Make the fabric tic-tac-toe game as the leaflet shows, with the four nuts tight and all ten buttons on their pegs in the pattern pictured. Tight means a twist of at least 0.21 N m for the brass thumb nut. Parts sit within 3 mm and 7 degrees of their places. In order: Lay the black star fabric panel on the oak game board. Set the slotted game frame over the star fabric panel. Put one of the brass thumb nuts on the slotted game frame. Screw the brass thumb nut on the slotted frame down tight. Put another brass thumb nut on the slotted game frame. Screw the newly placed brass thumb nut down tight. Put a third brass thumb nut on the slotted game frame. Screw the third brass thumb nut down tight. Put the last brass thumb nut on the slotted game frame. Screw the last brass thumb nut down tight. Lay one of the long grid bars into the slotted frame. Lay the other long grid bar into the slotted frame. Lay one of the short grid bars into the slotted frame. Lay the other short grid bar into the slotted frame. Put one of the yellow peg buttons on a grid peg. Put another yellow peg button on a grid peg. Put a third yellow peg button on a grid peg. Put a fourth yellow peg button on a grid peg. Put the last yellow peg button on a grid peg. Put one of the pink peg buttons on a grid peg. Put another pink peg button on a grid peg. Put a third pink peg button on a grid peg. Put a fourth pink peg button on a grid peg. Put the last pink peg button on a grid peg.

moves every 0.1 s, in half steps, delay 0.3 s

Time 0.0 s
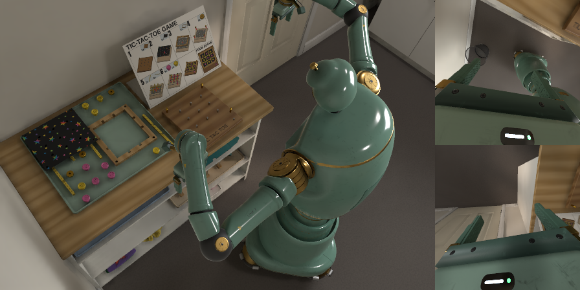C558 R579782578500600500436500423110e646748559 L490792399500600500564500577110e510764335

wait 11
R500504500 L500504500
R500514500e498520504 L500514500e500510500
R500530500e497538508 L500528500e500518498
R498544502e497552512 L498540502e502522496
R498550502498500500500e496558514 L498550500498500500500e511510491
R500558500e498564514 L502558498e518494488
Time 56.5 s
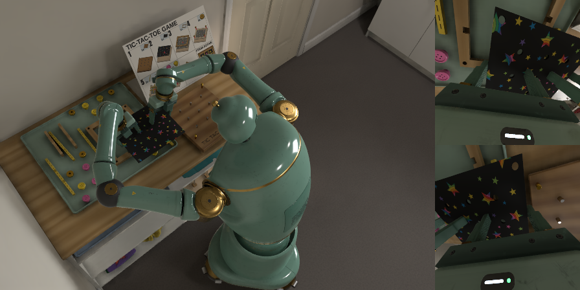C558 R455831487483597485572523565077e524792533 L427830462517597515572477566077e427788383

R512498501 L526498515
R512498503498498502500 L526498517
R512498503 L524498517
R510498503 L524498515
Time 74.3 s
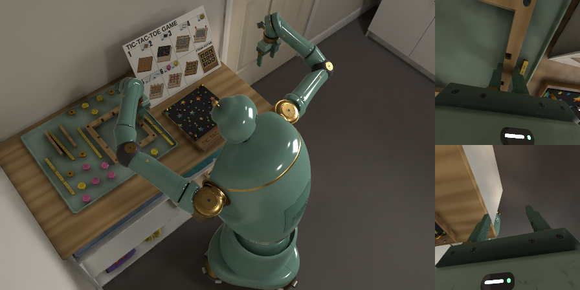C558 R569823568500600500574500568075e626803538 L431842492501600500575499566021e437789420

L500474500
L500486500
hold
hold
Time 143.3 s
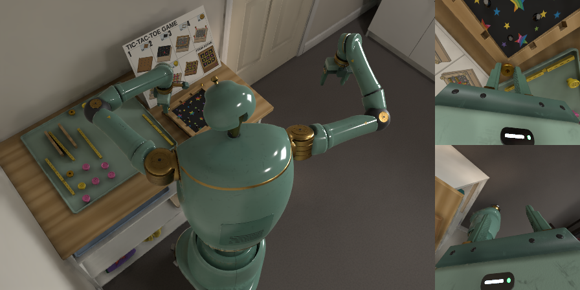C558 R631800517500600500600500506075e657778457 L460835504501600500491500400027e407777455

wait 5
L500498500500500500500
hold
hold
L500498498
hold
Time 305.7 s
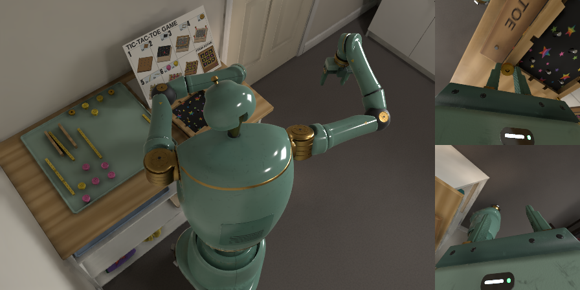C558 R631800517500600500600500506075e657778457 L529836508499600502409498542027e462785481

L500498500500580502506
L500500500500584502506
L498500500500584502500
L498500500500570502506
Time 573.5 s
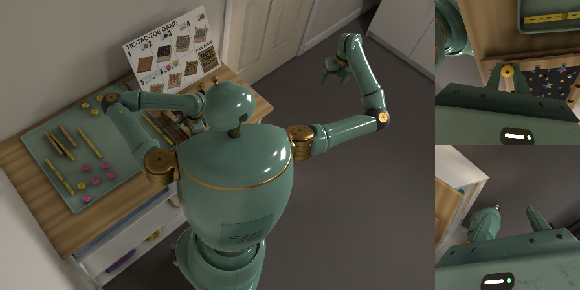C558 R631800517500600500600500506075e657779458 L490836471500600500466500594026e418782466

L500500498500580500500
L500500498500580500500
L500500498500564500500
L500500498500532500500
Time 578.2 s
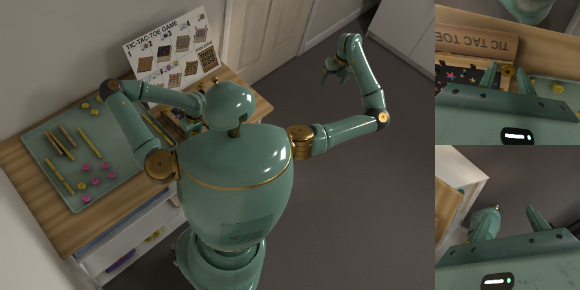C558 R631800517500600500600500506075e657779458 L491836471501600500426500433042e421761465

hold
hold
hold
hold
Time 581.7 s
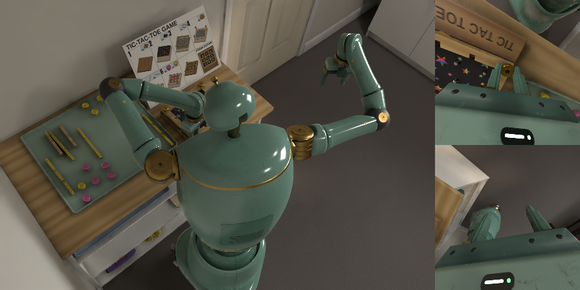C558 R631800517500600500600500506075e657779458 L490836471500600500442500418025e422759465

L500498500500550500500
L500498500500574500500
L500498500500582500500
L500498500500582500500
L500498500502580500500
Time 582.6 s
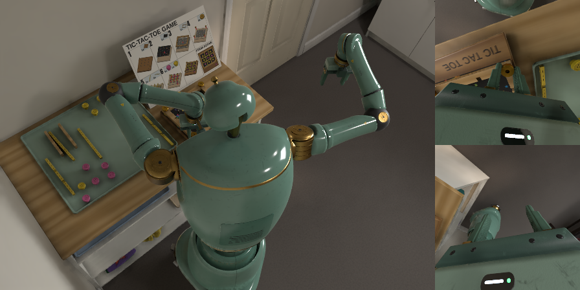C558 R631800517500600500600500506075e657779458 L490836471500600500401500487025e420766466

L500500498500582498500
L500498498500582498500
L500498498500580500500
L500500498500580500500
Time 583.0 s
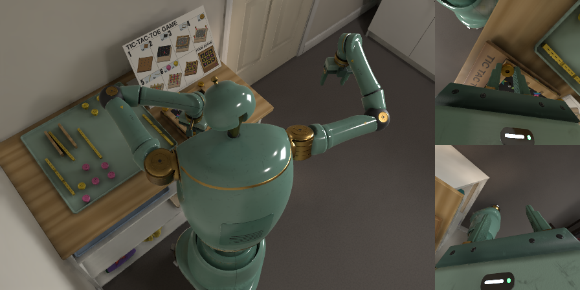C558 R631800517500600500600500506075e657779458 L490836471499600500411500546025e419772466

L500500498500582500500
L500500498500582500500
L500498498500582500500
L500498498500582500500
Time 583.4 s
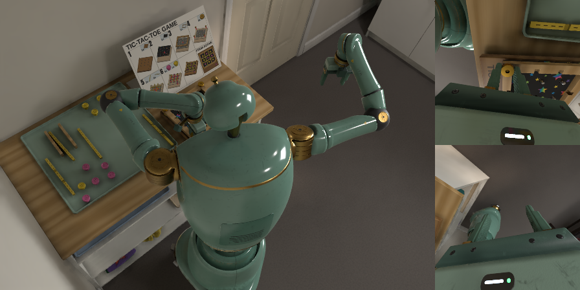C558 R631800517500600500600500506075e657779458 L490836471500600500452500588025e418778466

L500498500500582500500
L500498500500580500500
L500498500500580500500
L500498500500564500500
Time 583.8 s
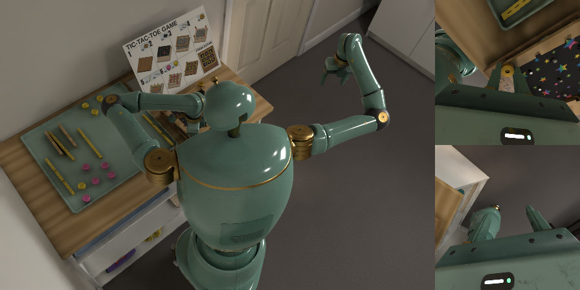C558 R631800517500600500600500506075e657779458 L490836471500600500510500599025e418784466

L500498498500532500500
hold
hold
L502498498500500500517
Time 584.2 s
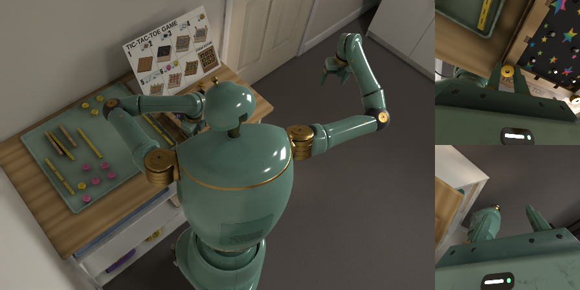C558 R631800517500600500600500506075e657779458 L490836471500600500557500582025e418790466

hold
hold
L498500500
hold
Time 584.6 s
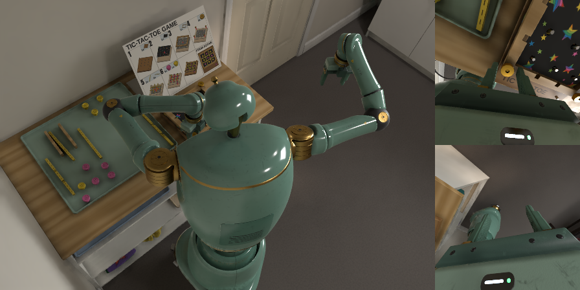C558 R631800517500600500600500506075e657779458 L490836471500600500558500582042e418790466

hold
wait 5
L500500498500500500496
hold
L500498500500500500496
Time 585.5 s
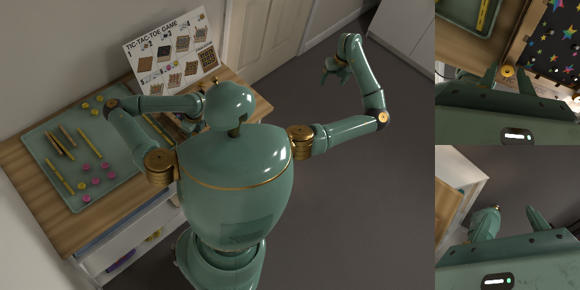C558 R631800517500600500600500506075e657779458 L490836471500600500558500582042e418790466

L500498500
L500498500500500500496
L500500498
L500500498500500500496
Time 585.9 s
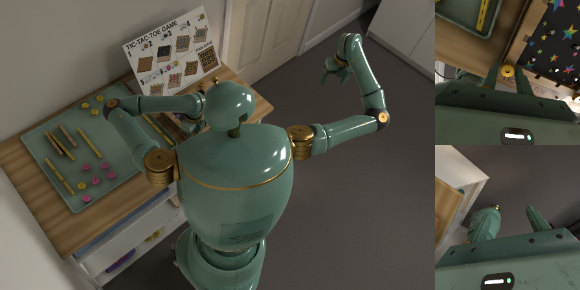C558 R631800517500600500600500506075e657779458 L490836471500600500558500582034e418790466

hold
L500498500500500500496
hold
hold
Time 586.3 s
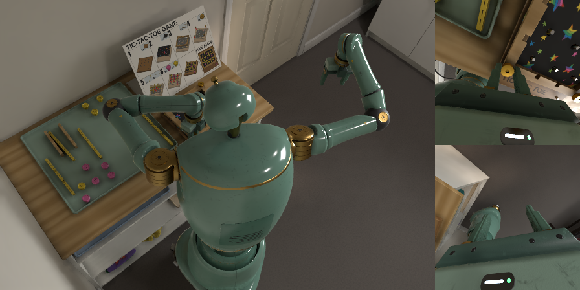C558 R631800517500600500600500506075e657779458 L490836471500600500558500582026e418790466

hold
hold
hold
hold
L500498498
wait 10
L500498498500500500515
hold
hold
L500500500
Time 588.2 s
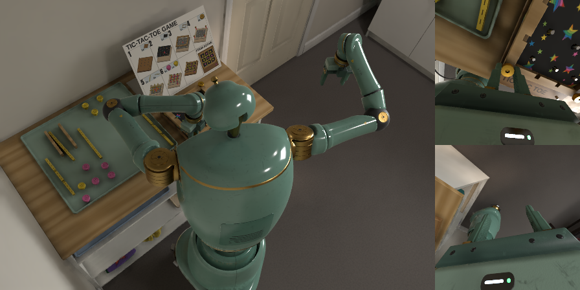C558 R631800517500600500600500506075e657779458 L490836471500600500558500582025e418790466

hold
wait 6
L500500498500486500500
L500500500500462500500
L500498500500444500500
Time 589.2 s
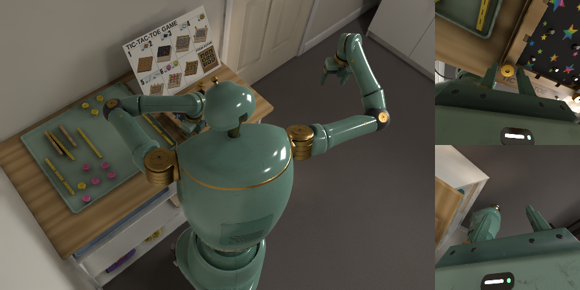C558 R631800517500600500600500506075e657779458 L490836471500600500558500582040e418790466

L500498500500436500500
L498498498500436500500
L498498498500436500500
L500498498500438500500
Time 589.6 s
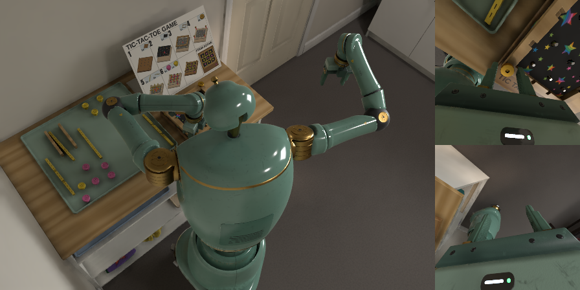C558 R631800517500600500600500506075e657779458 L490836471500600500531500595040e418787466

L500500500500438500500
L500498500500438500500
L500498500500436500500
L500498500500436500500
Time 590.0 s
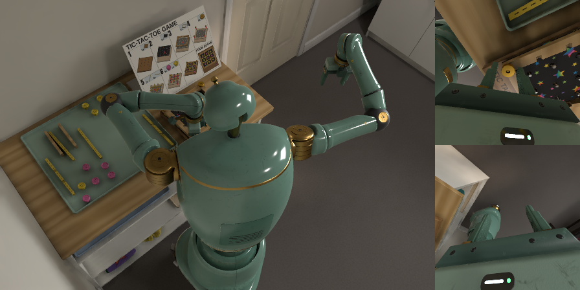C558 R631800517500600500600500506075e657779458 L490836471500600500485500599040e418782466

L500500500500438500500
L500500498500438500500
L500498498502438500500
L500498498502436500500
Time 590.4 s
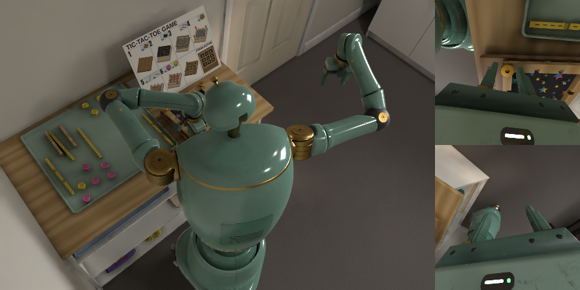C558 R631800517500600500600500506075e657779458 L490836471500600499442500582040e418777466

L500498498500436500500
L500500498500438500500
L500500500500438500500
L500498500500436500500
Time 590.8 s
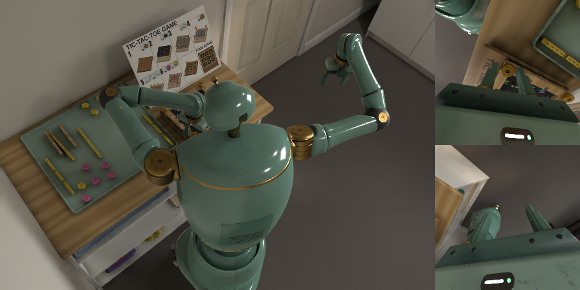C558 R631800517500600500600500506075e657779458 L490836471500600500412500547040e419772466

L500498500500436498500
L500500498500438500500
L500500500500438500500
L500498500500436500500
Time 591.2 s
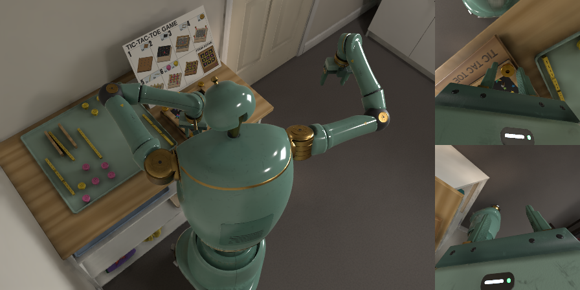C558 R631800517500600500600500506075e657779458 L490836471500600500400500502040e419768465

L500498500500436500500
L500498498500438500500
L500498498500438500500
L500500498500438500500
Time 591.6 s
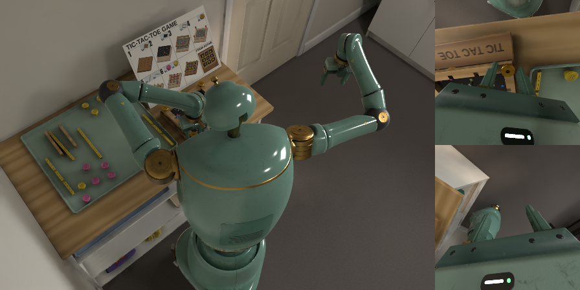C558 R631800517500600500600500506075e657779458 L490836471500600500410500457040e420763465

L500500500500452500500
L498498500500476500500
hold
L500500498
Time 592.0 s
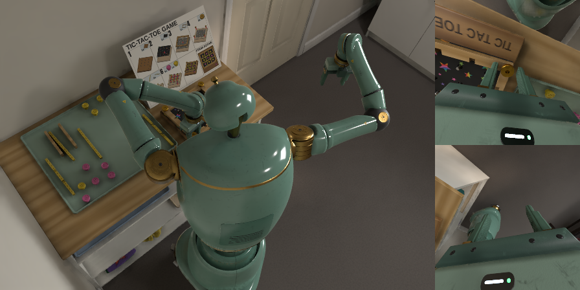C558 R631800517500600500600500506075e657779458 L490836471500600500438500422040e422759465

hold
hold
hold
hold
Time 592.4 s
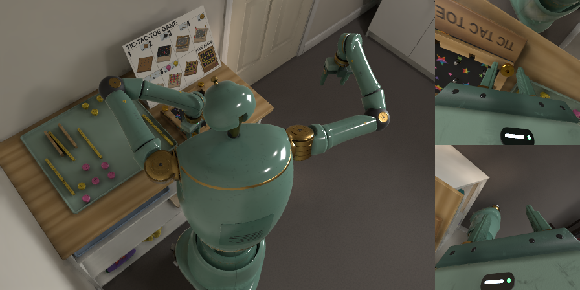C558 R631800517500600500600500506075e657779458 L490836471500600500442500418040e422757464

L500498498500500500496
hold
L500498500500500500496
L500500500
L500500500500500500496
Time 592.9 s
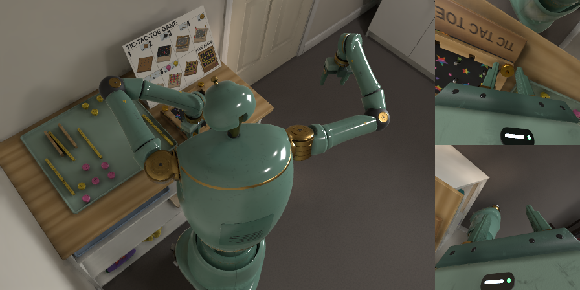C558 R631800517500600500600500506075e657779458 L490836471500600500442500418036e422758464

hold
L500498498500500500496
hold
L500498498500500500496
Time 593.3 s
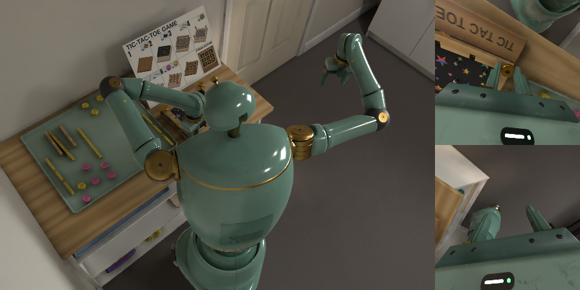C558 R631800517500600500600500506075e657779458 L490836471500600500442500418028e422758464

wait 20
L500498498500506500500
L500498498500518500500
L500498498500528500500
L500498498500532500500
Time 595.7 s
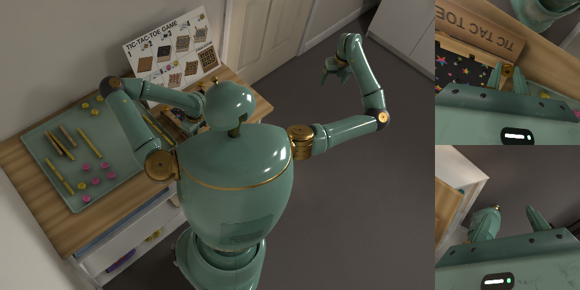C558 R631800517500600500600500506075e657779458 L490836471500600500442500419025e422758464

L500498500500532500500
L500498500500532500500
L500498500500532500500
L500498500500532500500
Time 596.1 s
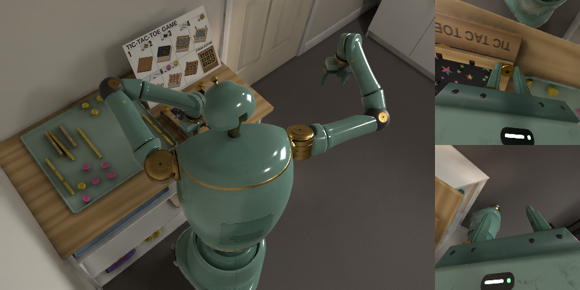C558 R631800517500600500600500506075e657779458 L490836471500600500427500432025e421759465

L500498500500532500500
L500498498500532500500
L500498498500530500500
L500498498500530500500
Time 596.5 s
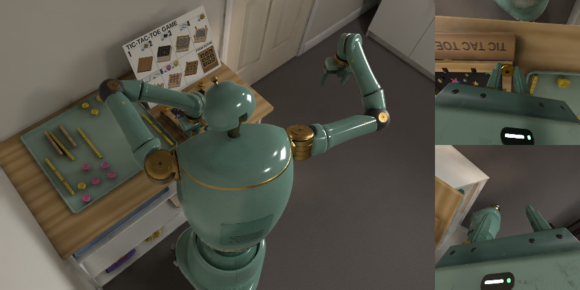C558 R631800517500600500600500506075e657779458 L490836471500600500413500451025e421762465

L500498498500532500500
L500498500500532500500
L500498500500532500500
L500498500500532500500
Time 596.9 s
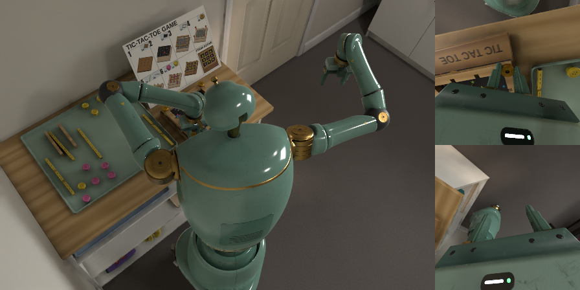C558 R631800517500600500600500506075e657779458 L490836471500600500404500472025e420764465

L500498500500532500500
L500498500500530500500
L500498500500524500500
hold
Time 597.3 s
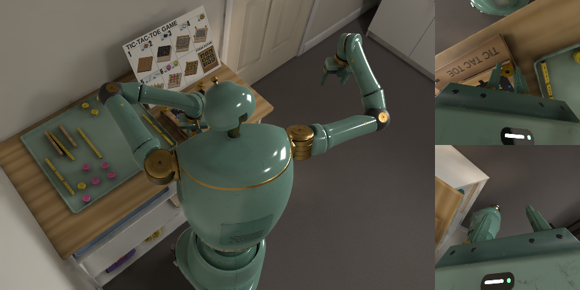C558 R631800517500600500600500506075e657779458 L490836471500600500400500495025e419766465

hold
hold
L500498500500518500500
L500498498500550500500
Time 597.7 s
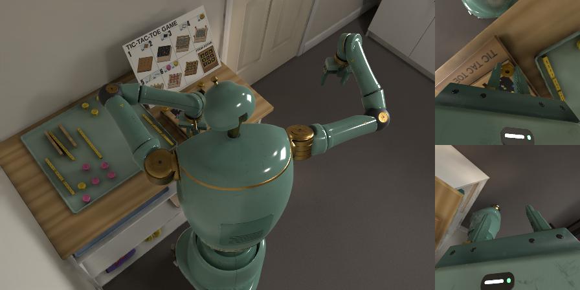C558 R631800517500600500600500506075e657779458 L490836471500600500400500509025e419768465

L500498498500574500500
L500498498500582500500
L500498498500582500500
L500498498500582500500
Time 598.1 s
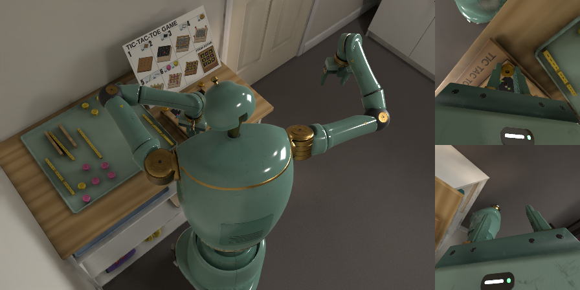C558 R631800517500600500600500506075e657779458 L490836471500600500405500532025e419770465

L500498498500582498500
L500498500500582498500
L500498500500582500500
L500498500500584500500
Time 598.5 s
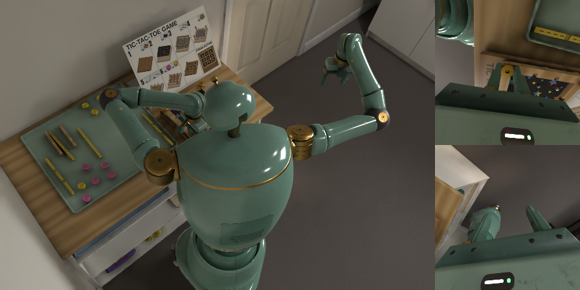C558 R631800517500600500600500506075e657779458 L490836471500600500440500580025e418775466

L502498500500582500500
L500498498500582500500
L500498498500578500500
L500498498500568500500
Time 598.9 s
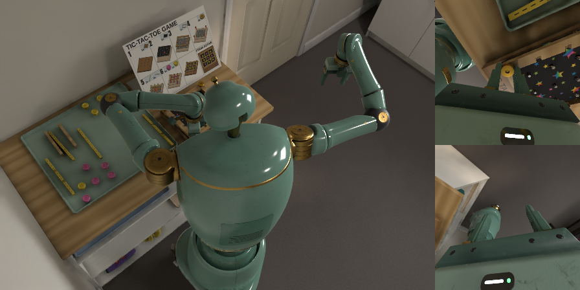C558 R631800517500600500600500506075e657779458 L490836471500600500497500600025e418782466

L500498498500560500500
L500498498500558500500
L500498498500550500500
L500498498500528500500
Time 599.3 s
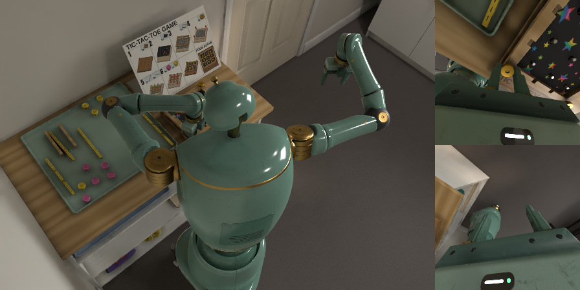C558 R631800517500600500600500506075e657779458 L490836471500600500548500588025e418787466

hold
hold
hold
L500500498500500500515
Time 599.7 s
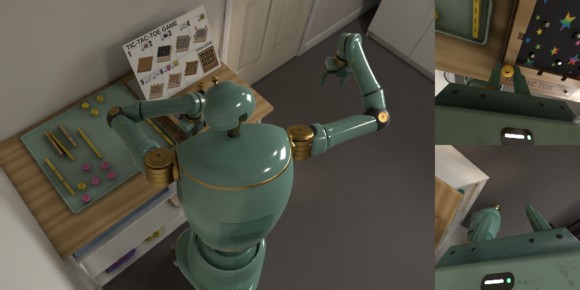C558 R631800517500600500600500506075e657779458 L489836471500600500571500570025e420801464

hold
hold
L500498500
hold
hold
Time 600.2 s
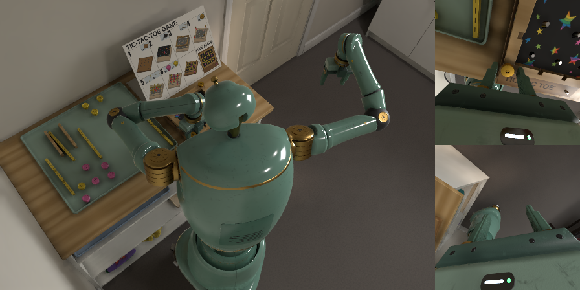C558 R631800517500600500600500506075e657779458 L489837471500600500571500570040e420801464

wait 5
L500500500500490500500
L500500500500466500500
L500498498500446500500
L500498498500438500500
L500498498500438500500
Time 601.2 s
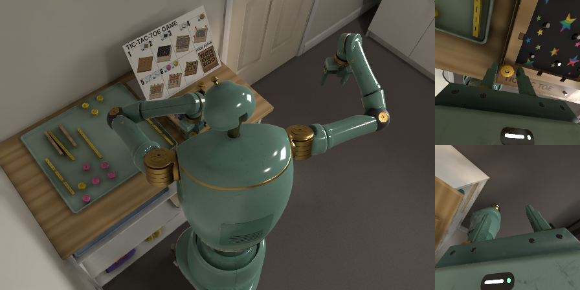C558 R631800517500600500600500506075e657779458 L490837471499600500567500574040e420801464

L500500500500436500500
L500500500500436500500
L500498500500438500500
L500498500500438500500
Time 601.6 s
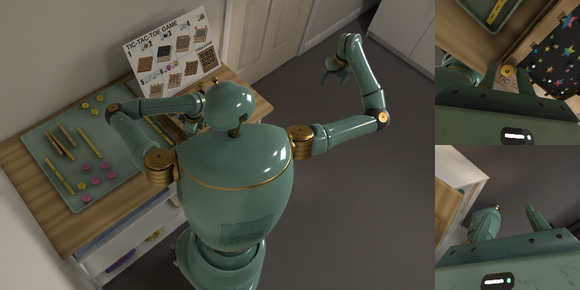C558 R631800517500600500600500506075e657779458 L490836471499600500528500596040e419796465

L500498498500436500500
L500498498500436498500
L500498498500438498500
L500500498500438500500
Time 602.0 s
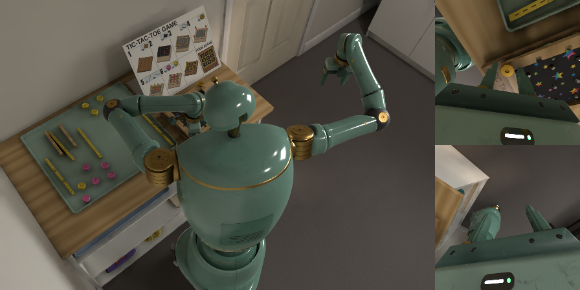C558 R631800517500600500600500506075e657779458 L490836471499600499482500598040e418791466

L500500500500438500500
L500498500500438500500
L500498500500438500500
L500500498500436500500
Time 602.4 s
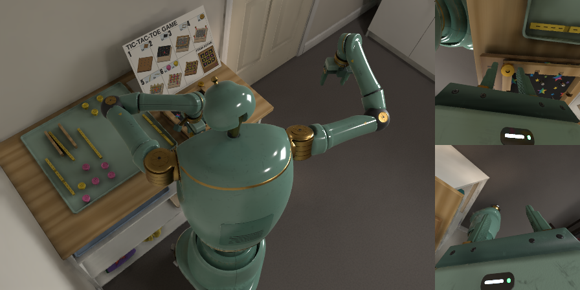C558 R631800517500600500600500506075e657779458 L490837471500600499439501580040e418786465

L500500498500436500500
L500498498500438500500
L500498498500438500500
L500498500500438500500
